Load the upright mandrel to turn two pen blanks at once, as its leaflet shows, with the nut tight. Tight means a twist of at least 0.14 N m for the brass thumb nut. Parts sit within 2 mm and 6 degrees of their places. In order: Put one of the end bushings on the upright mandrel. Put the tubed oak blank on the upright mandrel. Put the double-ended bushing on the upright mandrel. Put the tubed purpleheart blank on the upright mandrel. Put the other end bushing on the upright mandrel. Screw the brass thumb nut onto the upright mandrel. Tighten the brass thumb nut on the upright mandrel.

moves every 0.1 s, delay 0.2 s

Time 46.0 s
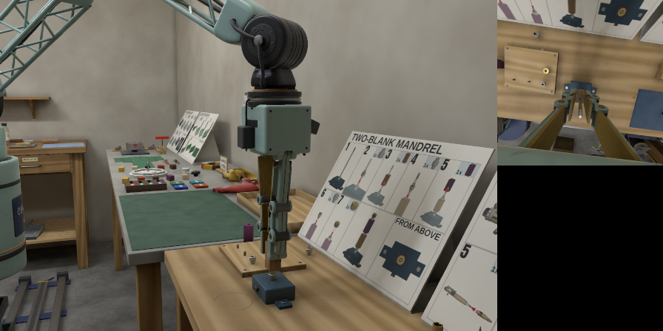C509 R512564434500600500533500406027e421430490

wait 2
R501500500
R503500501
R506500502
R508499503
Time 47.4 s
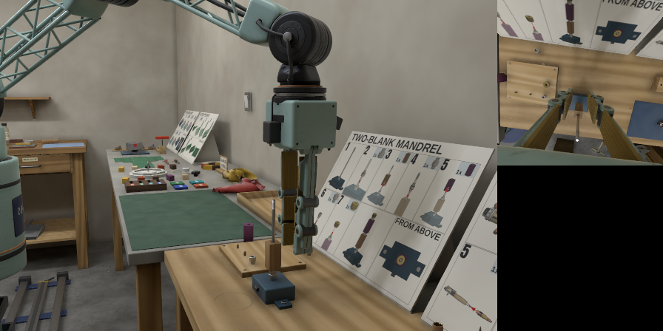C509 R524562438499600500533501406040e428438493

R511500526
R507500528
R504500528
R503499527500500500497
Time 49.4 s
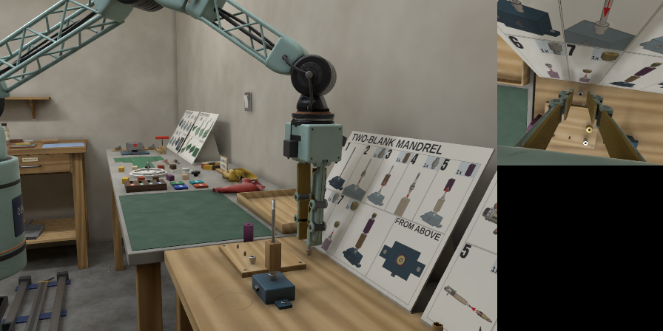C509 R535577483499600500533500406037e438436518

R500508500
R500504500
hold
hold
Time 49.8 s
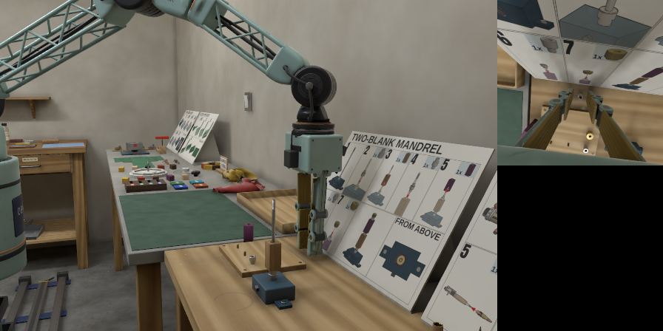C509 R535581483499600500533500406037e439438517

hold
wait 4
R500500500500500499492
R499500499500500499487
R499500499
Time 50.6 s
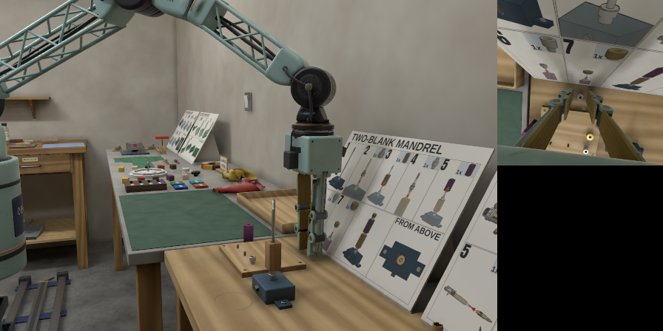C509 R535581483500600500533500406036e439438517

hold
hold
R500500500500500500495
hold
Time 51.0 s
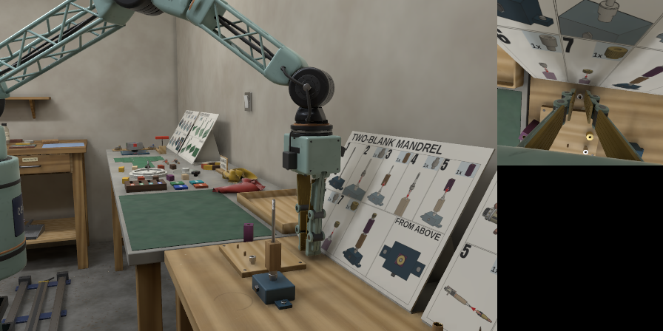C509 R535581483500600500533500406024e438437517

hold
hold
R500500500500500500496
hold
R500500500500500500496
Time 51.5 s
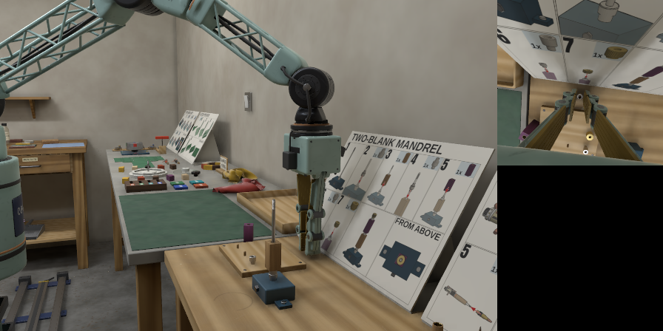C509 R535581483500600500533500406016e438437517

hold
R500500500500500500495
hold
R500500500500500500490
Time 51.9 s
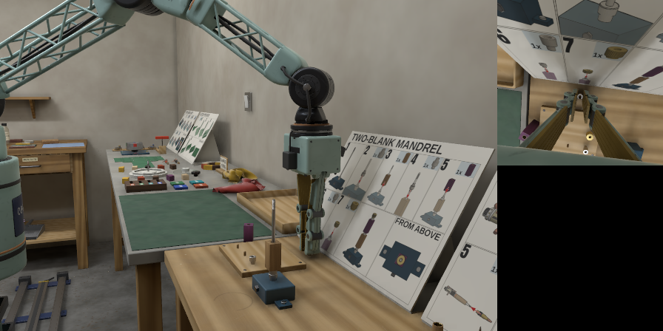C509 R535581483500600500533500406014e438437517

hold
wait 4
R499499501
R499497501
R500494501
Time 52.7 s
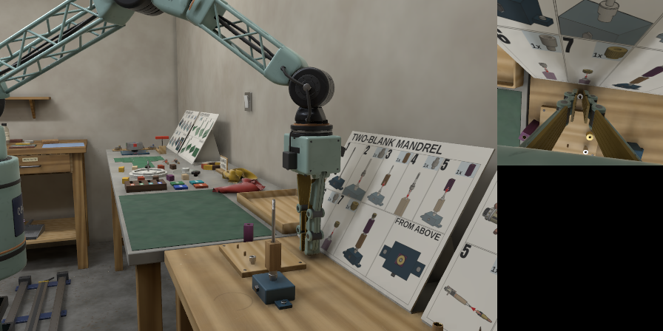C509 R535581483500600500533500406013e438437517

R500492500
R500488500
R500485500
R500481500
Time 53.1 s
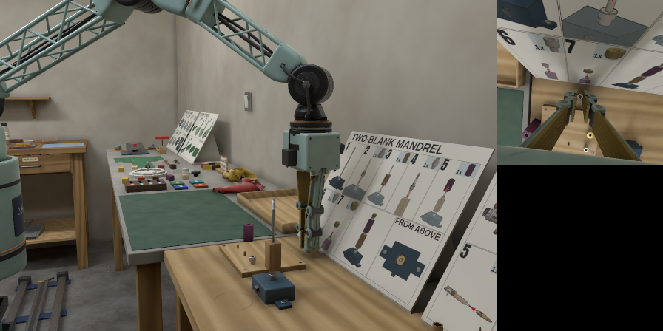C509 R535579483500600500533500406013e438436518

R500479499501500501500
R499477497
R498476495
R496476492
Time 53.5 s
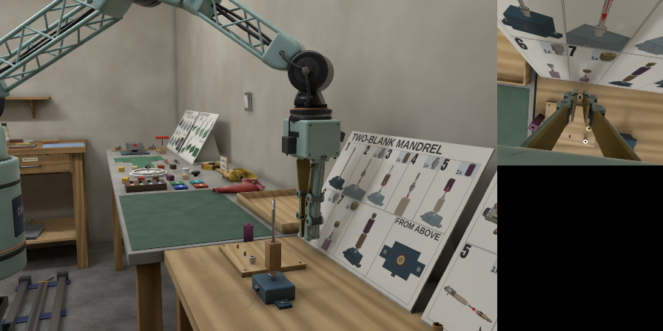C509 R535570483500600500533500406013e435431518

R494475488
R493477485
R492479484
R492480483
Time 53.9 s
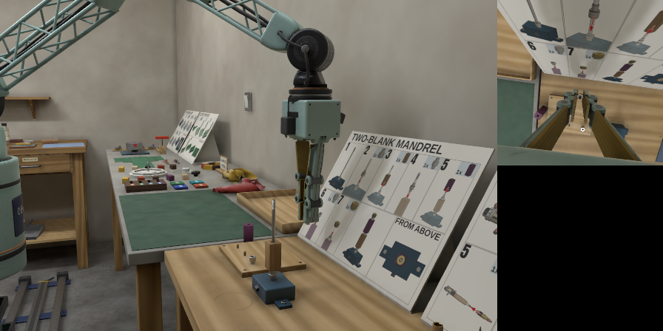C509 R533560479500600501533500406013e432425516

R492481481
R491482480
R491482480
R492481481
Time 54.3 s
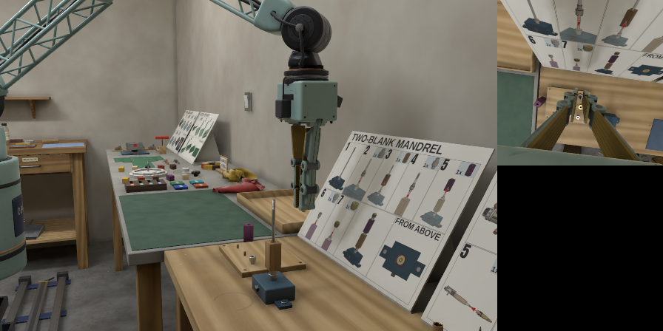C509 R529552472500600501533501406013e428421512

R492480481
R491480481
R491480481
R491481481
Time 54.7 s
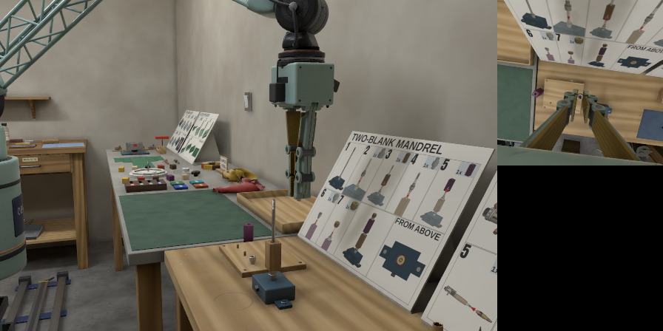C509 R526545465500600501533501406013e425419510

R491481480
R490483479
R489486478
R489489477
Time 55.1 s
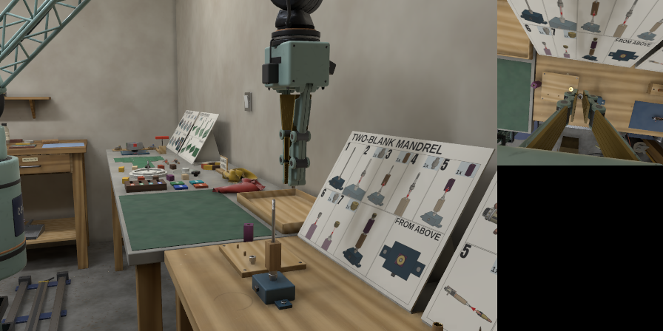C509 R522536456500600501533501406013e421416506

R489493476
R489497476
R489500476
R489503478
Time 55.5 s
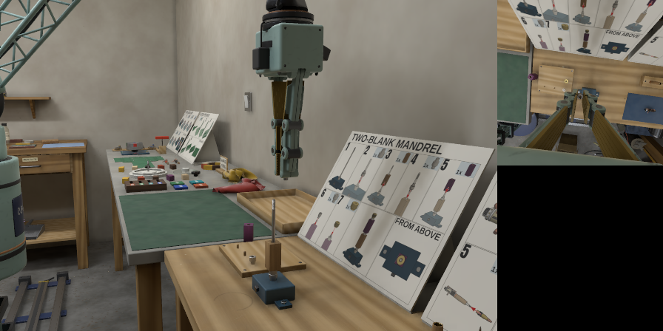C509 R518531447500600501533501406013e418415501

R490504481499500500500
R492507484
R494508487
R497509492
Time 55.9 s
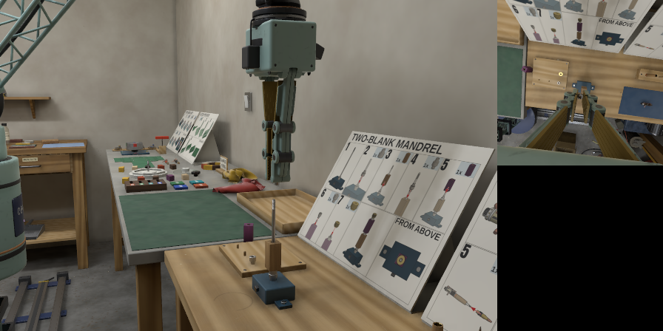C509 R513533437500600501533501406013e416417495

R499508496
R500505499
R500504500
hold
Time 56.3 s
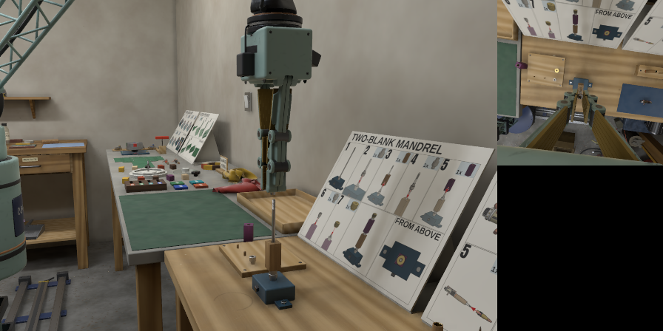C509 R512536434500600501533501406013e416418493

hold
hold
hold
hold
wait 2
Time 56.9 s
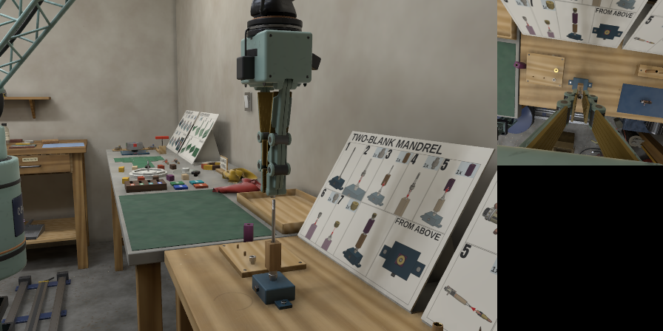C509 R512537434500600500533500406013e416418493

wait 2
R501501500
R501502500
hold
R500502500
hold
R500502500
